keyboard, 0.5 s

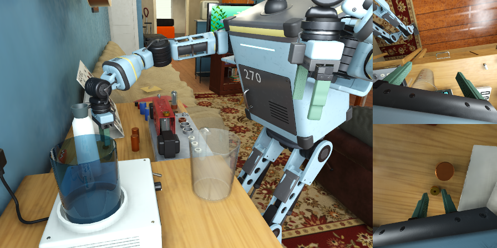R -309 459 880, 0 100 0, -59 0 81, 33. L 240 164 485, -1 100 0, -15 0 -99, 110. Base. Camera 496, 0 40 92, 100 -1 0

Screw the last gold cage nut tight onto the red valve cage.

R> a2 f16 s1 z5
